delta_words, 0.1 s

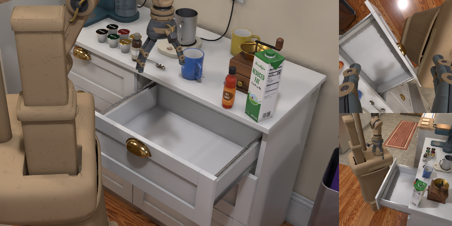R 14 652 1146, 2 100 -8, -93 -1 -38, 104, tips 0 -59 124, 10 60 124, -10 60 124. Camera 1738, 3 58 82, 100 -5 0

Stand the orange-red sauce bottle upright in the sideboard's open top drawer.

R right 15 down 9 away 17 tipnear 2 ccw 8 tipright 1 close 1t500502501i500498501m500498501
